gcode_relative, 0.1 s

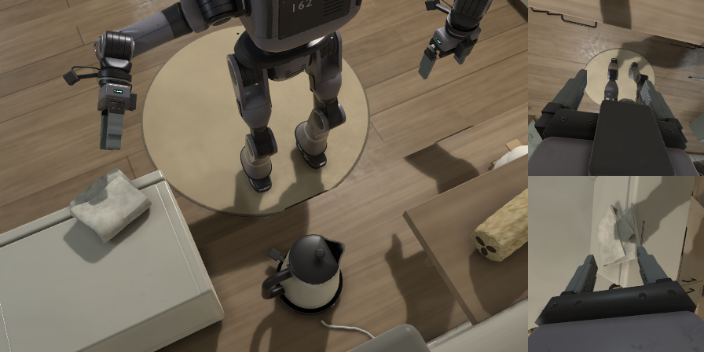R 364 -619 1230, 77 -45 -44, -59 -26 -77, 68. L 458 184 1165, 0 0 -100, 0 -100 0, 94. Camera 979 -523 2121, -41 17 -90, 42 91 -2

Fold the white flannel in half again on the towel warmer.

T1 G91 G1 X-4.7 Y2.2 Z-10.2 A2.5 B-6.2 C-1.1 S71.5
